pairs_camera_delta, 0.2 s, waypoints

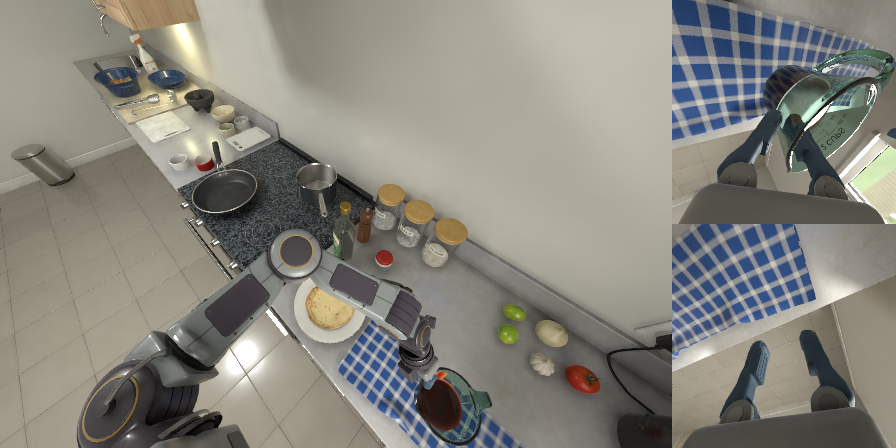R 383 567 292, 0 62 79, 57 65 -51, 33. L 201 352 513, 33 84 43, 55 20 -81, 6. Base. Head 45 52. Camera 1675, 0 -62 -79

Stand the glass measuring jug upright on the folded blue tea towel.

R: position x=+0 y=+0 z=+0 rotation rx=+0.1 ry=+0.0 rz=+0.0 | L: position x=+22 y=+26 z=+7 rotation rx=-0.7 ry=+0.9 rz=-0.8 grip=-5 | base forward=+0 left=+0 turn_left=+0.0 | head pan=-0.2 tilt=+0.1
